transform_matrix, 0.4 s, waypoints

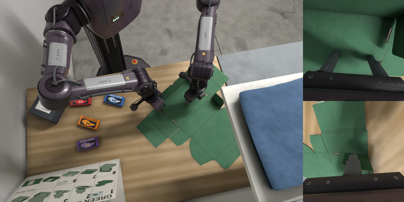R 490 -135 64, 31 11 -95, -95 7 -30, 0. L 566 40 15, 7 0 -100, 3 100 0, 75. Base. Camera 679 -381 1054, -23 24 -94, 71 71 1
right matrix: -0.035 -0.952 0.306 0.490 -0.992 0.071 0.108 -0.135 -0.125 -0.299 -0.946 0.064; gripper: 0.000
left matrix: -0.997 0.035 0.065 0.566 0.035 0.999 -0.002 0.040 -0.065 0.000 -0.998 0.015; gripper: 0.075
base: 0.000 0.000 0.000

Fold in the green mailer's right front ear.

right matrix: -0.034 -0.974 0.223 0.487 -0.986 0.069 0.153 -0.078 -0.164 -0.215 -0.963 0.060
left matrix: -0.997 0.036 0.069 0.566 0.035 0.999 -0.005 0.039 -0.069 -0.002 -0.998 0.006
